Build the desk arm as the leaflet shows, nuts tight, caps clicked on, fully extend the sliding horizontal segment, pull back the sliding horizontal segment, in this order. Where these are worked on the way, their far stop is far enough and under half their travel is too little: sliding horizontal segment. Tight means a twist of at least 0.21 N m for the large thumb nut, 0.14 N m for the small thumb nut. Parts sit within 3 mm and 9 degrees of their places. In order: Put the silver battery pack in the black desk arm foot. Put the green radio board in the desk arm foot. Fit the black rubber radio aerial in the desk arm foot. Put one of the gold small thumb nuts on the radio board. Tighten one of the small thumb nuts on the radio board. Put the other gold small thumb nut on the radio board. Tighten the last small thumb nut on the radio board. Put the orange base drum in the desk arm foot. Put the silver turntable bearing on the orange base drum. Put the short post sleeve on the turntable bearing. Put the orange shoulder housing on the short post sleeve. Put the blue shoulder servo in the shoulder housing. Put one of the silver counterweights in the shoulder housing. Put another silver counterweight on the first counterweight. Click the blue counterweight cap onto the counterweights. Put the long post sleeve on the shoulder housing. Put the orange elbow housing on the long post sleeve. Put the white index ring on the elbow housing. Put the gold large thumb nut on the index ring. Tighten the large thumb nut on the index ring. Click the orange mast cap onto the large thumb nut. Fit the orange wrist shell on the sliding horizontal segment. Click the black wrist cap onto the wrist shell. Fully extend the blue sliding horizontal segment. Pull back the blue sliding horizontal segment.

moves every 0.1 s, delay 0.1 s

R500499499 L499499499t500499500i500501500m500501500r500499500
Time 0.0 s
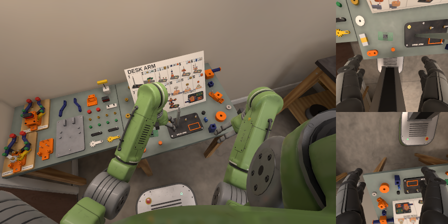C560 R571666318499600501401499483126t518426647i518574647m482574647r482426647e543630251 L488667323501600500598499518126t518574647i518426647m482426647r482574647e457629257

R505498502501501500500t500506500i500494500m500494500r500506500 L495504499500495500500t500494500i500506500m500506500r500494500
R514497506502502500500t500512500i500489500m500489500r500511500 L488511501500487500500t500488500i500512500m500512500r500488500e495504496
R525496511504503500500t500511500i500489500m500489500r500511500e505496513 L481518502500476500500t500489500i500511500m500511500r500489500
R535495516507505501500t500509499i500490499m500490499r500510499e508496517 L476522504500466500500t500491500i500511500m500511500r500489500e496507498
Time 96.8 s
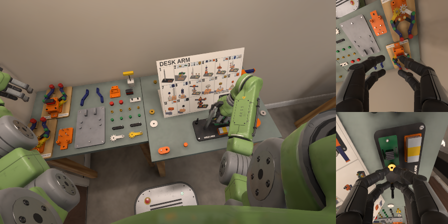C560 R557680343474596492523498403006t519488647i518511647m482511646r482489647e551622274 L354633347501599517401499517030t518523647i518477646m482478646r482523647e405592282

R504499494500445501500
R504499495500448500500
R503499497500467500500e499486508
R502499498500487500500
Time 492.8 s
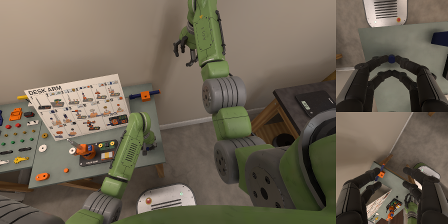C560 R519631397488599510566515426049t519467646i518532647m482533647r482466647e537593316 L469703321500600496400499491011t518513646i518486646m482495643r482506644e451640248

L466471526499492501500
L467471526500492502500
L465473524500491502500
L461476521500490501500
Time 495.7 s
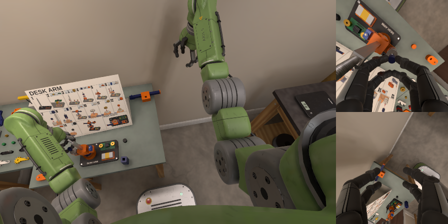C560 R519632397488599510566515426049t519467646i518532647m482533647r482466647e537594316 L383683309499600500434499425011t518513646i518486646m482495643r482506644e435634252

L501505498
L501505498
L500505499
L501505499
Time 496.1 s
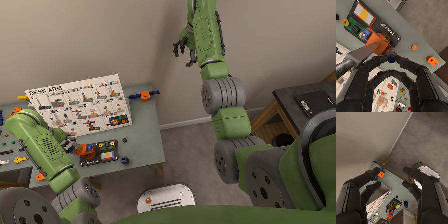C560 R519632397488599510566515426049t519467646i518532647m482533647r482466647e537594316 L383685309500600500434499425011t518513646i518486646m482495643r482506644e435635252

L501505499
L501505499
L500504499500500500500
L500503499
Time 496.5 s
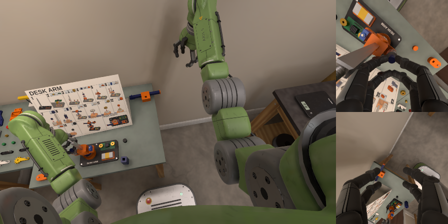C560 R519632397488599510566515426049t519467646i518532647m482533647r482466647e537594316 L383687309500600499434499425011t518513646i518486646m482495643r482506644e435635252

hold
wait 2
Lt500479490i500529485m500519489r500481489
Lt500470482i500541473m500531478r500469478
Lt500468480i500544470m500533475r500466475
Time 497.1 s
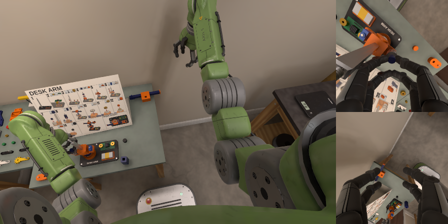C560 R519632397488599510566515426049t519467646i518532647m482533647r482466647e537594316 L383688309500600499434499425010t518512646i518486646m482495643r482506643e435635252

L501504499m500533475
L501505499
L501507499
L501508499
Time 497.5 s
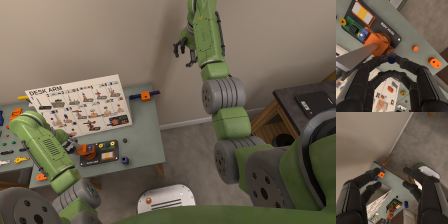C560 R519632397488599510566515426049t519467646i518532647m482533647r482466647e537594317 L382688309500600499434499425009t518511646i518486646m482496643r482505643e435636253

L501510499
L501513499
L501514499
L501516498
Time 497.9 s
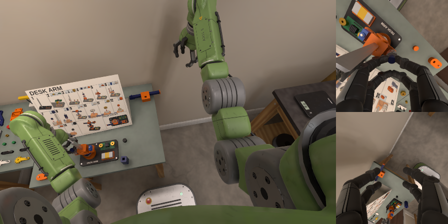C560 R519632397488599510566516426049t519467646i518532647m482533647r482466647e536594318 L382688310500600500434499425009t519512646i518486645m482496643r482505643e433636254

hold
L501513498
L501506498
L501501498
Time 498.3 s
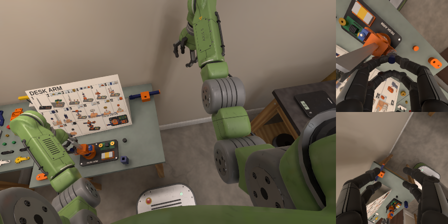C560 R519632397488599510566516426049t519467646i518532647m482533647r482466647e536594318 L382688310500600499434499425009t519512645i518487645m482496643r482505643e433636254

L501500498
L501500498
hold
hold
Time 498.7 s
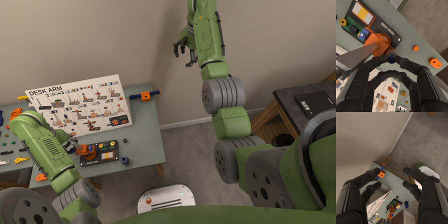C560 R519632397488599510566515426049t519467646i518532647m482533647r482466647e537594316 L383688309500600499434499425009t518512645i518486646m482496643r482505643e435635252

R494504490500499500500 L501499499t500478489i500532483m500523485r500476485
R486511481499497499500 L501498499t500495498i500508497m500506497r500494497
R478518470498495499500 Lt500501500i500499500m500499500r500501500
R474521463498493498500 L500498498i500499500m500499500r500501500
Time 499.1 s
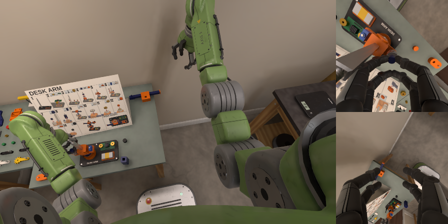C560 R515635392489599509568514428049t519467646i518532647m482533647r482466647e535598311 L383688309500600499434499425012t518513646i518485646m482495643r482506643e435635252

R470524457497491498500 Lt500501500i500499500m500499500r500501500
R469524454496490498500 L500496499t500502500i500499500m500499500r500501500
R468525452495489498500 L499489497t500507500i500494500m500491501r500509501
R468527452495488498500 L496482493i500493500m500488502r500511502
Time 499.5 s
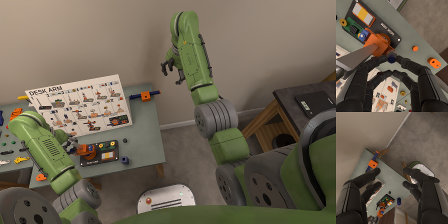C560 R503645375491599504577510437049t519467646i518532647m482533647r482466647e531606299 L383687309500600499434499425017t518516646i518483647m482493643r482509644e435635252

R469528454495487498500 L490483479501502501500i500495500m500488502r500510502
R470528455495486498500 L484488465502503502500i500499500m500492502r500507501
R469527454494486499500 L480496454504505503500r500504501
R468527453494486499500 L478501450505507504500
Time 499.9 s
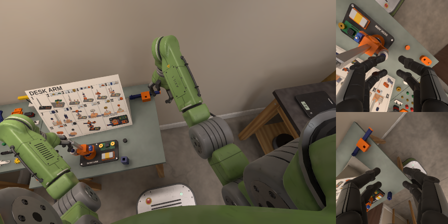C560 R490656356494600496588503452049t519467646i518532647m482533647r482466647e528612289 L378681299498600502432500427028t518521646i518477647m482480646r482520646e438634246

R467526453494486499500 L476504448505508505500
R466526453494486500500 L475504452504508506500m500499500
R466527453494486500500 L480503462503506505500
R466528455494486500500 L487502472502504504500
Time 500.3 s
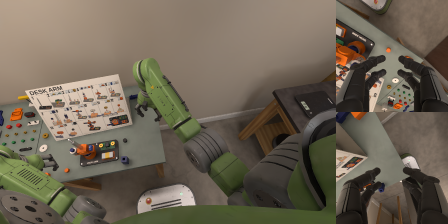C560 R476667337497599487595499470049t519467646i518532647m482533647r482466647e525616283 L367682280492599510424500435027t518521646i518478646m482479646r482521646e442636241

R467529454494487501500 L491502478501503503500
R467529454495488501500 L491502479501503502500
R468527454495489501500 L489501478501502502500
R468525455495489502500 L489501477501502502500
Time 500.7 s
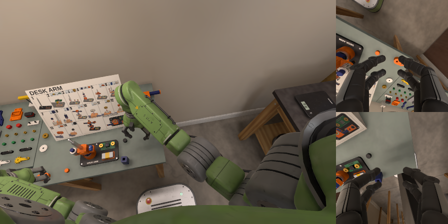C560 R462679318501598480599496489049t519467646i518532647m482533647r482466647e520621278 L363683270490599513421500439027t518521646i518478646m482478646r482521646e442636239

R469525456496491502500 L493501484
R471524459496493502500
R476519467497495502500
R482513475498496502500
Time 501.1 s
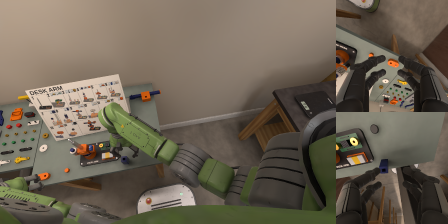C560 R450690300503596474600497502049t519467646i518532647m482533647r482466647e514624276 L360684266488598514420499440027t518521646i518478646m482478646r482521646e442636240

R490506486
R497502495
hold
R501499500
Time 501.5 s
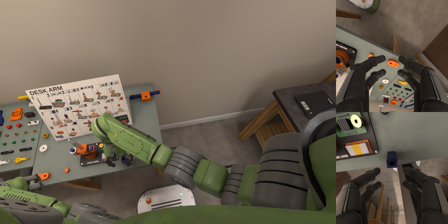C560 R446692295503596473600498504049t519467646i518532647m482533647r482466647e512625275 L360684266488598514420499440027t518521646i518478646m482478646r482521646e442636239

hold
hold
hold
R502510500
R503521500
